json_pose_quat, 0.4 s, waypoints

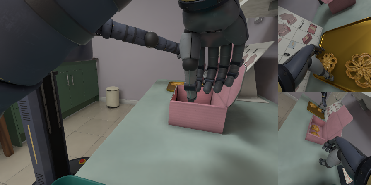R 540 -252 952, 4 8 -100, 43 90 9, 36, tips 15 21 124, 22 72 126, 4 72 125, -12 73 122, -28 75 109. L 651 451 827, 1 0 -100, -53 85 -1, 96, tips 15 11 124, 21 -104 125, 4 -104 125, -13 -104 122, -28 -103 103. Base. Camera 496 -507 1011, -22 94 -27, 97 24 1
{"right": {"position": [0.540, -0.252, 0.952], "rotation": [0.009, 0.219, 0.975, 0.044], "gripper": 0.036, "thumb": [0.015, 0.021, 0.124], "index": [0.022, 0.072, 0.126], "middle": [0.004, 0.072, 0.125], "ring": [-0.012, 0.073, 0.122], "little": [-0.028, 0.075, 0.109]}, "left": {"position": [0.651, 0.451, 0.827], "rotation": [0.004, -0.276, 0.961, -0.001], "gripper": 0.096, "thumb": [0.015, 0.011, 0.124], "index": [0.021, -0.104, 0.125], "middle": [0.004, -0.104, 0.125], "ring": [-0.013, -0.104, 0.122], "little": [-0.028, -0.103, 0.103]}, "base": [0.000, 0.000, 0.000]}

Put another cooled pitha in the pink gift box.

{"right": {"position": [0.540, -0.252, 0.943], "thumb": [0.015, 0.021, 0.125], "index": [0.021, 0.072, 0.126]}, "left": {"position": [0.651, 0.452, 0.818], "rotation": [0.005, -0.277, 0.961, -0.001], "thumb": [0.015, 0.010, 0.124]}}
